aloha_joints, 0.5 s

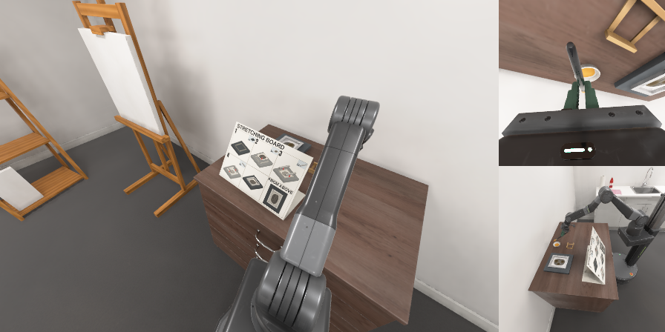R joints 7 65 47 17 39 148, 843 -116 110, 51 12 -85, -25 97 -2, 10. Torso joints 545. Base. Head 22 42. Camera -89 31 743, 69 28 -67, 38 -93 0
[0.119, 1.141, 0.813, 0.292, 0.677, 2.582, 0.09, 0.545, 0.000, 0.000, 0.000, 0.386, 0.734]

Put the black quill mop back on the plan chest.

[0.255, 1.190, 0.930, 0.873, 0.344, 2.045, 0.00, 0.545, 0.000, 0.000, 0.000, 0.386, 0.734]
